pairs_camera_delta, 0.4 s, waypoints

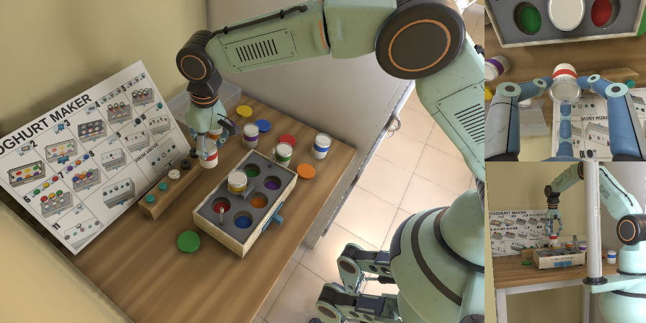R -88 -40 743, -4 62 78, -94 24 -24, 40, tips 0 -28 145, 24 14 145, -24 15 145. Base. Camera 1527, 4 -63 -78

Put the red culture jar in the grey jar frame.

position x=+30 y=+74 z=-80 rotation rx=-0.9 ry=+5.5 rz=+7.1 grip=-15 thumb thumb_x=+0 thumb_y=+28 thumb_z=-15 index index_x=-35 index_y=-20 index_z=-25 middle middle_x=+35 middle_y=-21 middle_z=-24
